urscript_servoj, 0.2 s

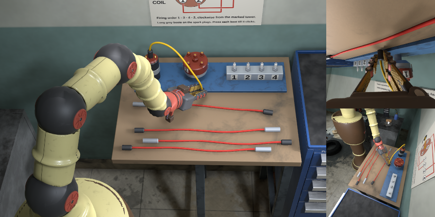R joints 35 31 64 66 -165 37 174, 615 -457 969, 58 -59 -57, 71 71 -1, 17. Torso joints 442. Camera -588 -288 2455, 61 -1 -79, -11 -99 -7
servoj([0.6085, 0.5395, 1.1129, 1.1509, -2.8880, 0.6447, 3.0340])
rq_move(221)
set_torso([0.442])

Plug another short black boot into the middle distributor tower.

servoj([0.5928, 0.4727, 1.1114, 1.2048, -2.8286, 0.6340, 2.9953])
rq_move(254)
